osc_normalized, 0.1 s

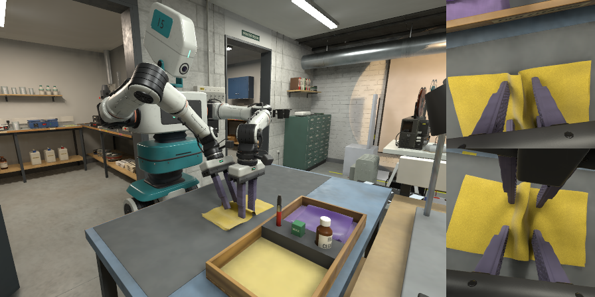R 421 -7 20, 48 -1 -88, -3 -100 0, 39. L 491 -11 15, 0 0 -100, -3 -100 0, 38. Base. Camera 892 -532 364, -68 70 -20, 72 70 -1

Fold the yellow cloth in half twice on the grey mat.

[0.000, 0.000, 0.000, 0.000, 0.000, 0.000, 0.39, 0.000, 0.000, 0.000, -0.001, -0.006, 0.000, 0.34, 0.000, 0.000, 0.000]
